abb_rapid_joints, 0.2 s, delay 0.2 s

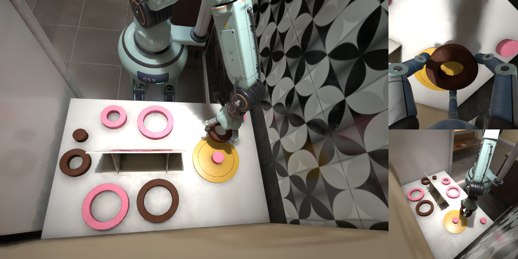R joints -36 25 109 -7 40 -49, 364 274 101, -1 0 -100, 0 100 0, 94, tips 0 -57 146, 46 26 146, -47 26 146. Torso joints 269. Base. Camera 663 33 792, -39 17 -91, 5 98 17
MoveAbsJ [-35.8,24.9,108.5,-7.1,40.4,-48.9], vmax, fine, tool0;
g_MoveTo 93.8;
Set_thumb [0.0,-57.4,146.5];
Set_index [46.2,26.2,146.3];
Set_middle [-47.1,26.5,146.4];
Set_torso [269.2];
Set_base [0.0,0.0,0.0];

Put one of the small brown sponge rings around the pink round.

MoveAbsJ [-31.3,31.1,96.1,-6.0,46.0,-54.7], vmax, fine, tool0;
g_MoveTo 78.8;
Set_thumb [0.0,-48.7,146.4];
Set_index [35.2,19.2,145.3];
Set_middle [-34.8,19.8,145.3];
